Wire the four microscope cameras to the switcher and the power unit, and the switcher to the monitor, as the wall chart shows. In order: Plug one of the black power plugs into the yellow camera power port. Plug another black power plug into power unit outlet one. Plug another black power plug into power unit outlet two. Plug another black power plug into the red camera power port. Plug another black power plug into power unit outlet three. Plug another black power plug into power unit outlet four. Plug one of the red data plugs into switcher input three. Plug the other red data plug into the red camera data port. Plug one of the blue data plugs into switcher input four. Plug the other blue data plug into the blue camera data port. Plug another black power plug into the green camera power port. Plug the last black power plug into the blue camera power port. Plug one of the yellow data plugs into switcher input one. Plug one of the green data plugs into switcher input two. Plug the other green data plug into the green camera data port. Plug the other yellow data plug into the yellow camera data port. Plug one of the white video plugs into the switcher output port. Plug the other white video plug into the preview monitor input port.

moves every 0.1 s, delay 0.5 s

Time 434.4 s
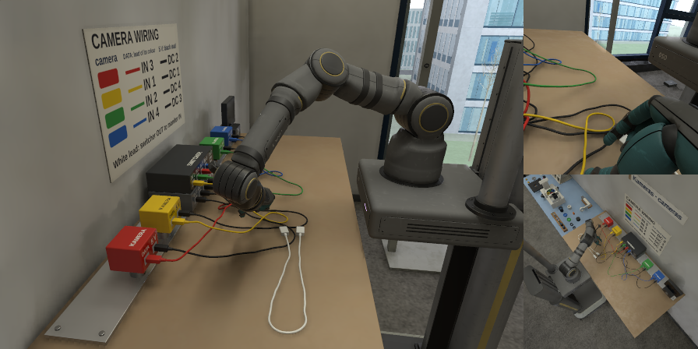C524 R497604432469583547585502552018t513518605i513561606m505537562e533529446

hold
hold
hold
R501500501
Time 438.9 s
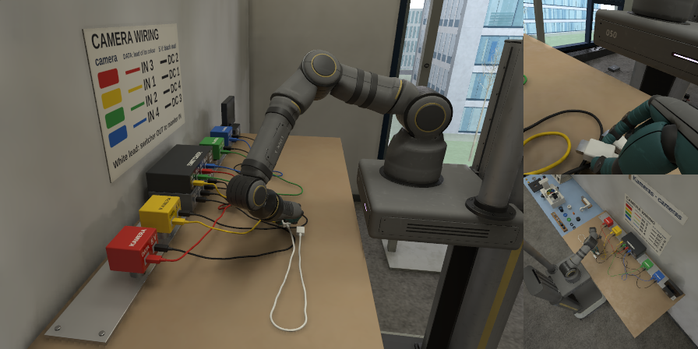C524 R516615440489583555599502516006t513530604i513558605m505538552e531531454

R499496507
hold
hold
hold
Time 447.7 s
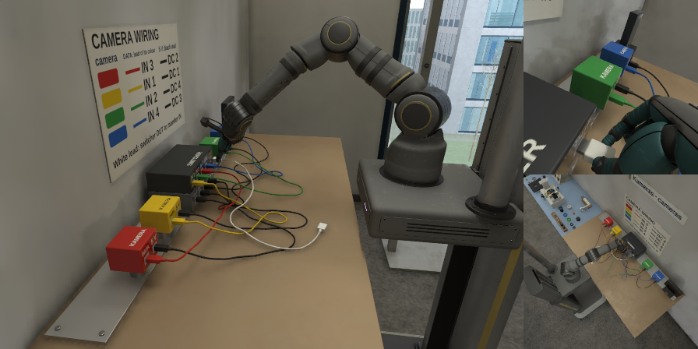C524 R468601510458590507520502598003t511531604i514556605m505538552e548514484

Rt504518492i502481493
Rt505522489i503478491
R498500500t505523488i504477490
R497500500500501500500t505523488i504476490
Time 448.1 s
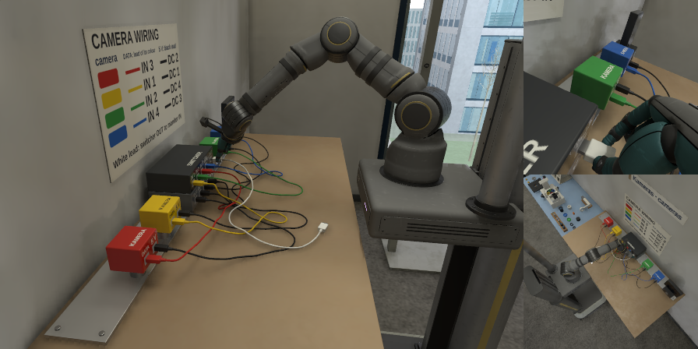C524 R468601510458590507520502598003t511532604i513556605m505538552e548515484

R496500500
R494500498499501500500t505521490i500475489
R492501497t506520490
R491501496i498474488
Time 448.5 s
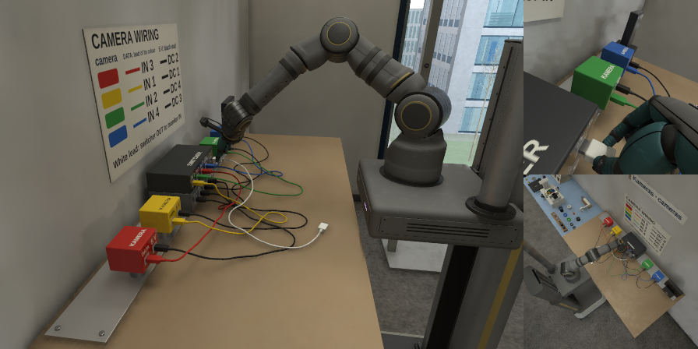C524 R468601510457590507520502598002t511533603i513555605m505538552e548515484

R490501496500500500500
R490501497t510519491
R490501498t511520490i503475489
R490501499
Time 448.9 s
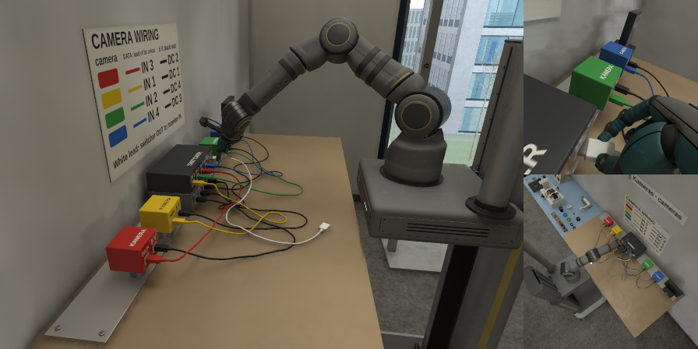C524 R467601510458590507522502598000t510535602i519556605m505538552e547515484

hold
hold
hold
R494501500500499501500
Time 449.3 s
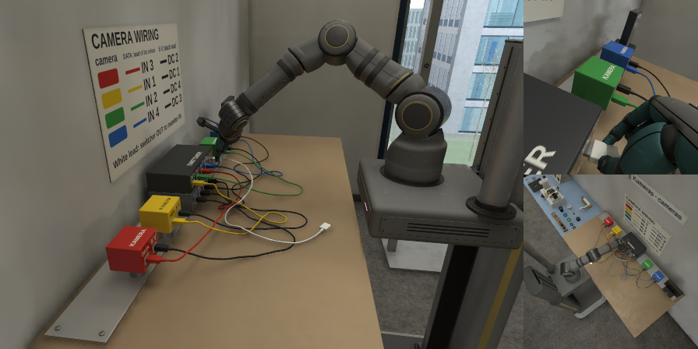C524 R466601510458591508523502597001t508534602i512556605m505538552e546517484

hold
hold
Rt511521490i503475490
hold
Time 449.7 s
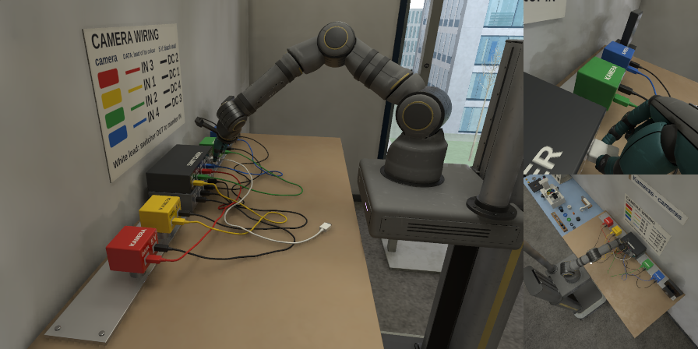C524 R465601510458591508523502597001t510534602i514556605m505538552e546517484

hold
R496500500500497500500
R498500501500494500500
R499500501499492501500
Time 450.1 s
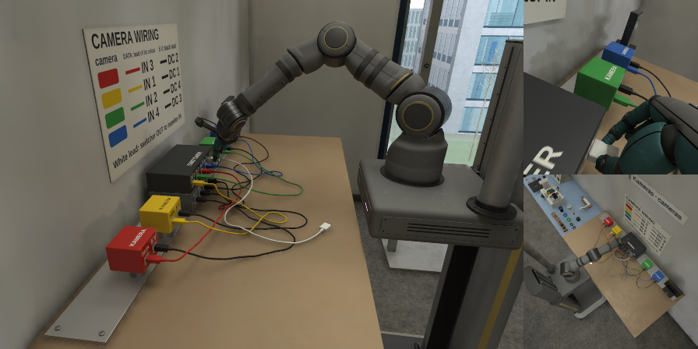C524 R465601510458590508523502597001t510534602i514556605m505538552e546517484

R501500501499491501500e509494507
R501500501500491501500
R502500501500492500500
R502499501500493500500
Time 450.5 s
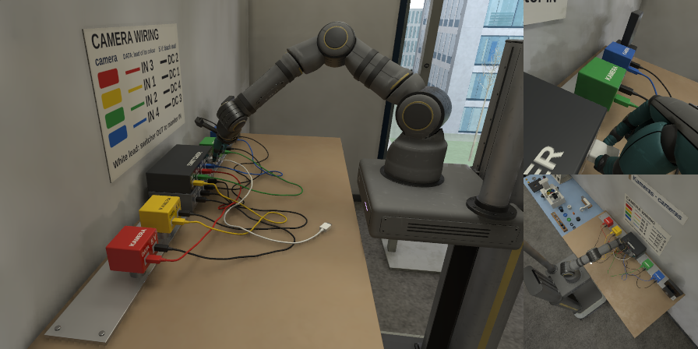C524 R465601510458590507522502598002t511533603i512556605m505538552e546517484

R502499500500494500500t506524488i504477491
hold
R501499500
Rt503524488i501476489
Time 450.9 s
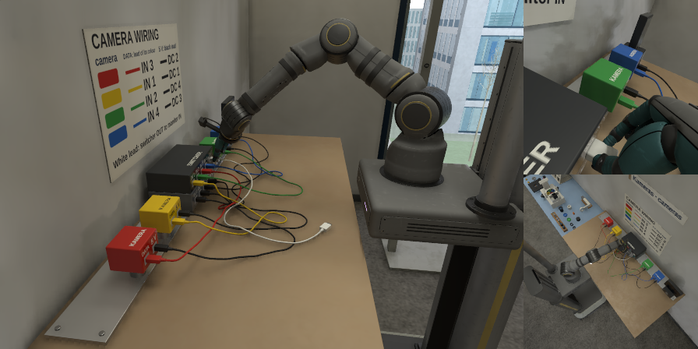C524 R465601510457590503513502599002t514532603i513555604m505538552e549515485

hold
hold
Ri504477491
Rt502518492i503483494
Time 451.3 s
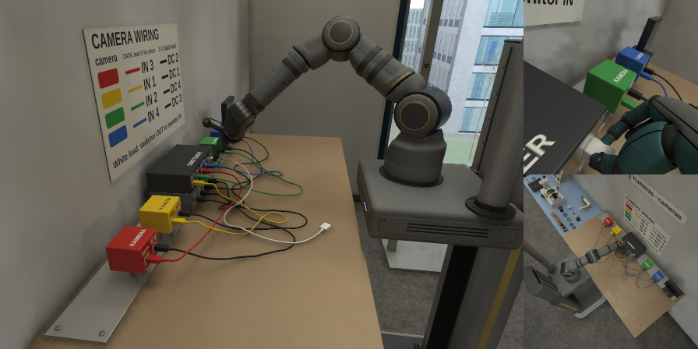C524 R466601510457590501507502600002t517532604i517555605m505538552e550514486

Rt501506498i500494499
Rt499500500i496500500
Rt500499500i499501500
Rt500498500i499501500
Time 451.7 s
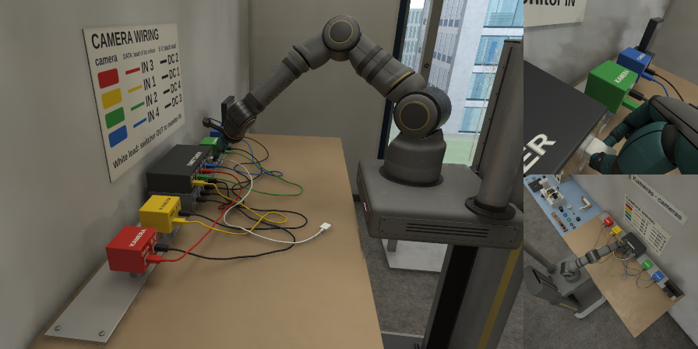C524 R466601510457590501507502600002t515532604i512555604m505538552e550514486

Ri499502499
Rt499493500i499505500m500499502
Rt499489500i500507500m500499505
Rt498490500i500505500m500498506
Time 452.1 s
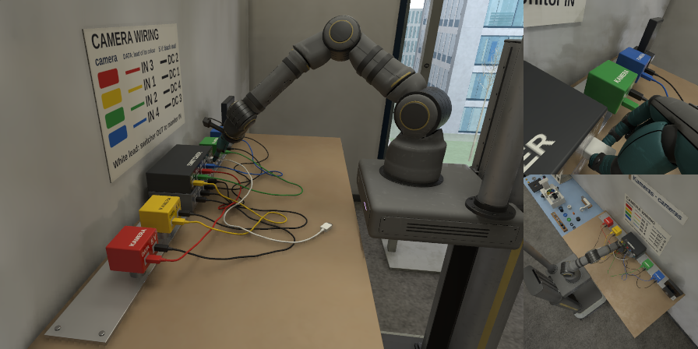C524 R466601510457590501507502600004t515531604i513556605m505538552e550514486

Ri500501500m500499506
Ri501498500m500500505
Ri500497500
Rm500500502
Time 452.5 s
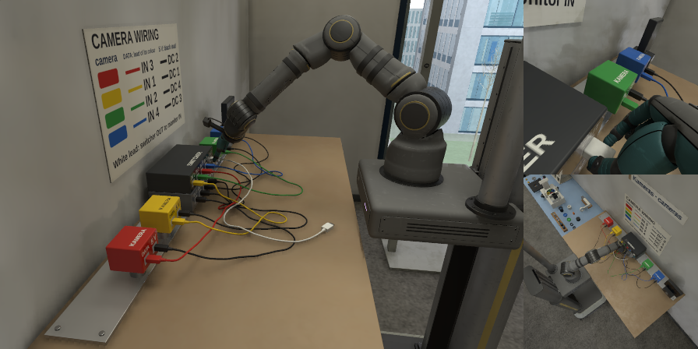C524 R466601510457590501507502600010t515526604i512560605m505538553e550514486

hold
Rm500500501
hold
hold
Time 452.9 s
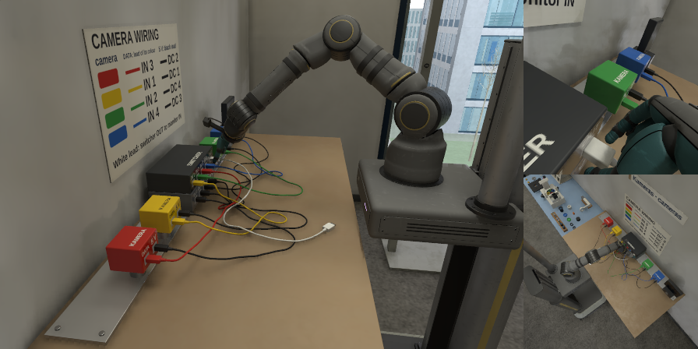C524 R466601510457590501507502600019t513518604i513562605m505536560e550514486

R506493500t499497500i500502500
R512487499
R522479496500502500500
R528476492500506501500
R531479486501513503500
R530485481502519504500
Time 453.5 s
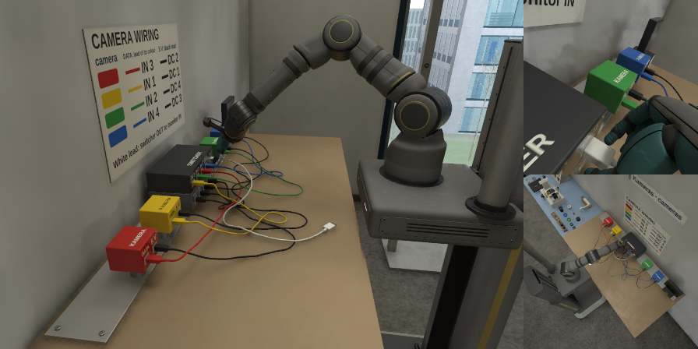C524 R466601510457590501507502600018t513518604i512561605m505536562e550514486

R529492478502523505500
R528495476503525506500
R528496476503526506500
R527496475503527506500
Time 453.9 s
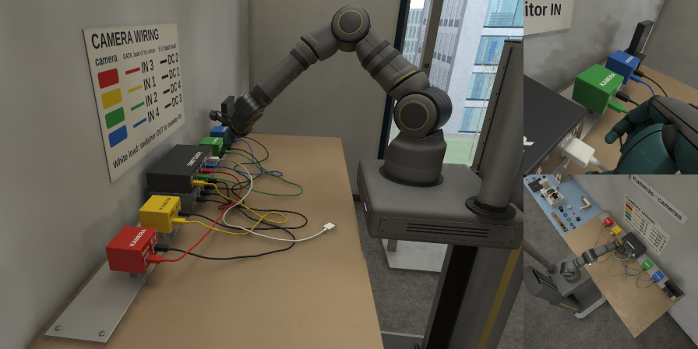C524 R474594508456590503511502599022t513515604i512563605m505536562e556506483

R527497475503527505500
R527499475503527505500
R528502474502527503500
R528506472501527502500e486509494
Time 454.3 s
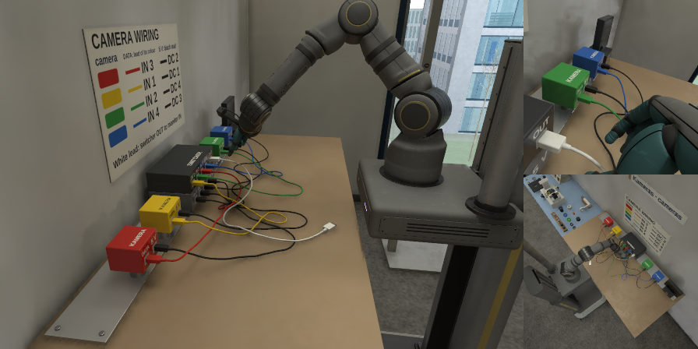C524 R483592501453587517535501594022t513515604i512563605m505536562e556503478

R529508471500528500500
R529509470500528500500
R530510470500528499500
R529510470500527499500
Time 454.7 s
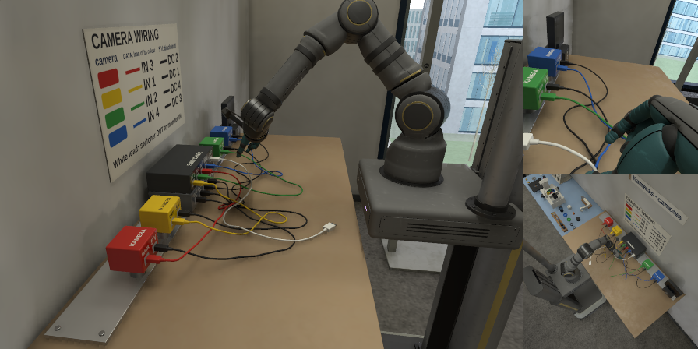C524 R491591494454583532559502580022t513515604i512563605m505536562e554503474

R529510471500527499500
R529510471500527499500
R529509471500527499500
R529509471500528499500
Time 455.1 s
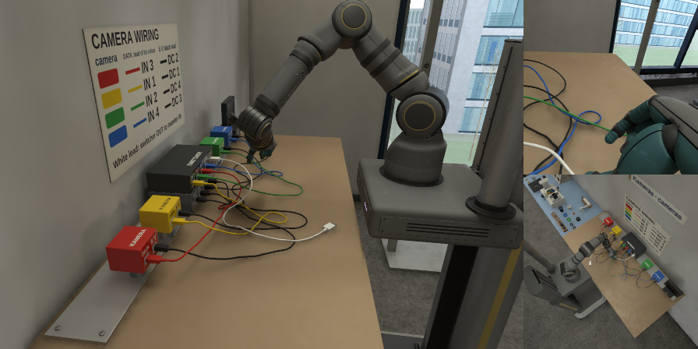C524 R499593487463583543578502563022t513515604i512563605m505536562e550505473

R528510471500528500500
R528511471500528500500
R527514470500527500500
R527517470500527499500
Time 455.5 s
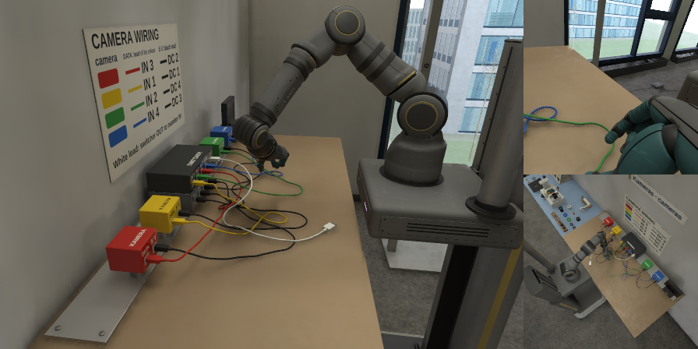C524 R510597476479583552594501535022t513515604i512563605m505536562e545510471

R526519469500527499500
R526520469499527499500
R525520469499527500500
R526520469499528500500e494514507
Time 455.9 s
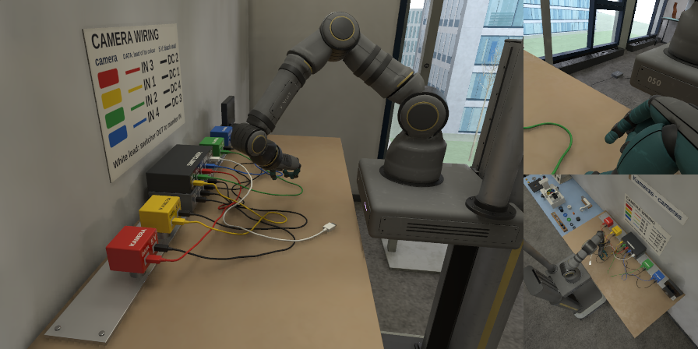C524 R518599468493583556599502510022t513515604i512563605m505536562e543512470

R526520470500528500500e495517514
R525519470500527500500e496521522
R523517472500525500500e497522525
R520515475499522500500e498521524
